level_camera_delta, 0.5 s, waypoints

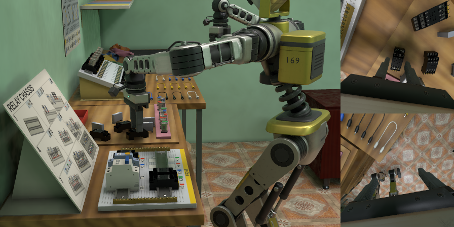R 217 311 2017, 0 100 0, 56 0 83, 110. L -117 466 1450, 0 100 0, -43 0 90, 41. Base. Camera 515, 0 28 96, 100 1 0

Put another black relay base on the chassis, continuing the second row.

R500500500 L501515500500499500500 B500500500
